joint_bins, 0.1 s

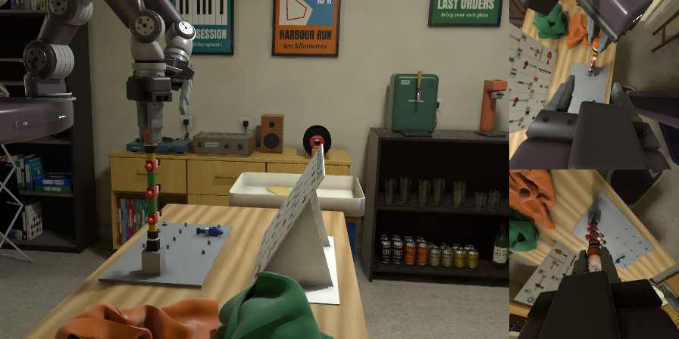R joints -9 24 14 101 0 41 138, 450 -125 320, 0 0 -100, -77 63 0, 25. L joints -7 27 6 108 -123 -49 55, 447 -2 370, 1 -64 -77, -100 -1 0, 70. Torso joints 874. Base. Camera 797 -1168 466, -12 97 -20, 99 12 2

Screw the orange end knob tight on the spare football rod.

128 128 128 128 128 128 128 47 128 128 128 128 128 128 128 190 128 128 128 128
